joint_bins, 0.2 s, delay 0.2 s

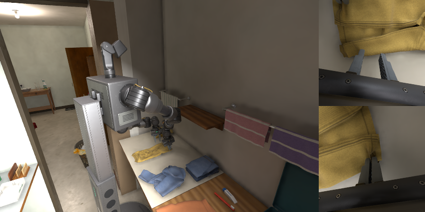R joints 59 -5 -120 53 -40 -22 75, 512 -4 23, 25 8 -96, 94 -26 23, 3. L joints 11 -4 -13 81 -17 -90 -84, 473 122 68, 4 -5 -100, -91 41 -6, 34. Torso joints 932. Base. Camera -330 -919 874, 60 73 -33, 76 -64 -5

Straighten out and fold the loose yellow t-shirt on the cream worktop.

128 128 128 128 128 128 128 13 144 125 130 101 134 137 133 79 128 128 128 128
